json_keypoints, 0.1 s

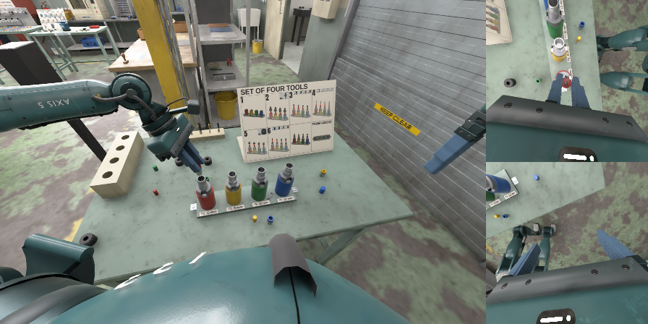R 389 -325 1100, 0 0 -100, 26 -97 0, 110. L 386 199 989, 2 -43 -90, -100 -5 0, 18. Base. Head 12 46. Camera 108 17 1317, 68 14 -72, 21 -98 0
{"right": {"points": [389.7, -325.4, 1219.9, 372.8, -262.5, 1100.0, 406.0, -388.2, 1099.8]}, "left": {"points": [383.5, 250.4, 1097.1, 367.6, 197.8, 988.8, 405.3, 199.8, 988.9]}, "base": [0.0, 0.0, 0.000], "head": [0.208, 0.801]}

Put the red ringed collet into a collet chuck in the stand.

{"left": {"points": [383.9, 251.0, 1094.8, 371.4, 198.1, 986.8, 401.5, 199.6, 986.8]}, "head": [0.206, 0.800]}
